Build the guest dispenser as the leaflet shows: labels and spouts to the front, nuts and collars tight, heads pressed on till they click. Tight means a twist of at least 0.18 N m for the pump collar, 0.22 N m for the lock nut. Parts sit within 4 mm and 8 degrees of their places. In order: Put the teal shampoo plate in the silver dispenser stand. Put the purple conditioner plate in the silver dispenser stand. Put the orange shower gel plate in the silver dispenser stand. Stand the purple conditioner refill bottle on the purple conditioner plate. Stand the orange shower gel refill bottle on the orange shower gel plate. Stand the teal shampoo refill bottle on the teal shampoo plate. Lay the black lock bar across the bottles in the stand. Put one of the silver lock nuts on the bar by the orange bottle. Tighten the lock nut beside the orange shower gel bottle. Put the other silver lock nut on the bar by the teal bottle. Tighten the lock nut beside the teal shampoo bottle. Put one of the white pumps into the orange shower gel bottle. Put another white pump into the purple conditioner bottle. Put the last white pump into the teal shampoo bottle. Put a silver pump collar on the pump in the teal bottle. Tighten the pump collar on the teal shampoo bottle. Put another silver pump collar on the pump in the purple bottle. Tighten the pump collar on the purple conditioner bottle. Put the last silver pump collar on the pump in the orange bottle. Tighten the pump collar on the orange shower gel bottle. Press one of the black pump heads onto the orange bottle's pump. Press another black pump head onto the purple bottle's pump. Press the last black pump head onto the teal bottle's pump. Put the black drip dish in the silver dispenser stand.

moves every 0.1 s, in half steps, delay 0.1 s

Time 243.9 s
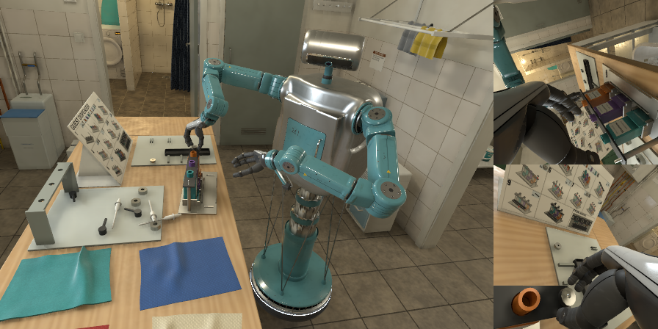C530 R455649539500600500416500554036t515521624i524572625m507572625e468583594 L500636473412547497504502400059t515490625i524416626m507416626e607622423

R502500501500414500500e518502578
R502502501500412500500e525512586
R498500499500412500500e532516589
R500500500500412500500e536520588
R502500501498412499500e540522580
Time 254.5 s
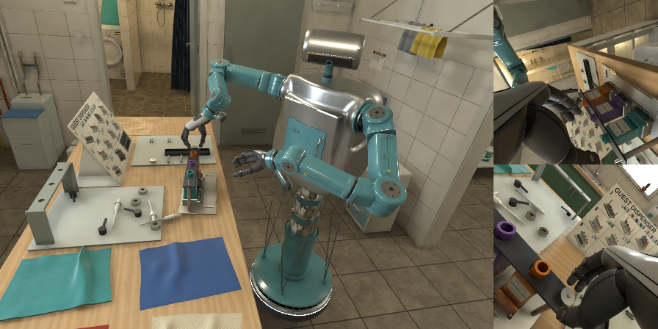C530 R455648539500600500402500480034t515522625i524571625m506571625e474587616 L500636473412547497504502400059t515490625i524416626m507416626e607622423

R501506498
hold
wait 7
R500504500t500502500
R497504500t500508498i499497499m500497499
R497504500t500502500i500498500m500498500
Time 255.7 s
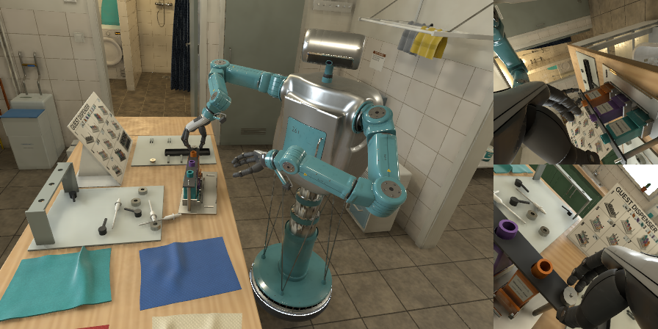C530 R455650538500600500402500480033t515523625i524571625m506571625e474588616 L500636473412547497504502400059t515490625i524416626m507416626e607622423

Rt500506499i499497500m500497500
Rt501511497i499494499m500495498
Rt500498500i500500501m500499500
Ri500502501m500501501
Ri501502500m500498501
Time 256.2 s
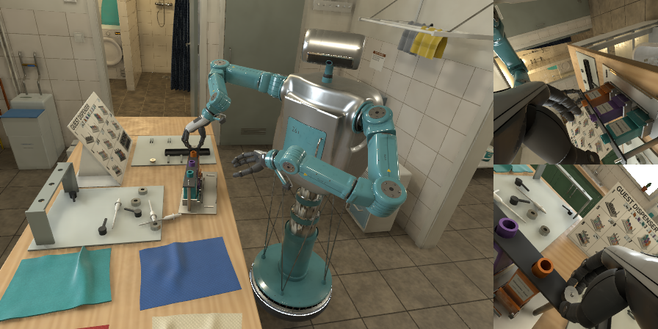C530 R455650538500600500402500480021t516530623i523566625m506566624e474588616 L500636473412547497504502400059t515490625i524416626m507416626e607622423

Rm500496501
Rm500495500
Ri500501500m500495500
Rt500501500m500499499
Rt501513497i499495499m500493497
Rt502526492i498488497m499488494
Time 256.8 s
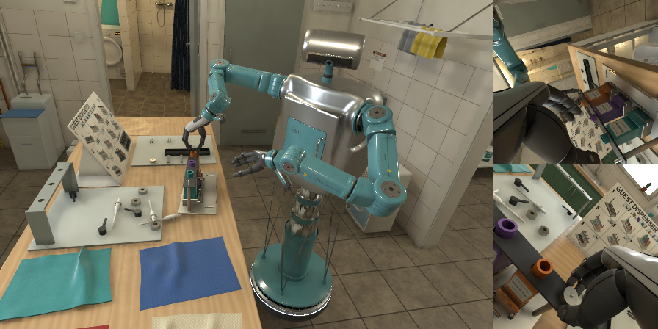C530 R454650538500600500402500480026t515525624i524569625m506564626e474588616 L500636473412547497504502400059t515490625i524416626m507416626e607622423

Rt504533487i498483495m499483492
Rt502523492i499490498m499486494
Rt501520493i499492498m500487495
hold
hold
R501500498500506500500t501525490i498489496m499486493
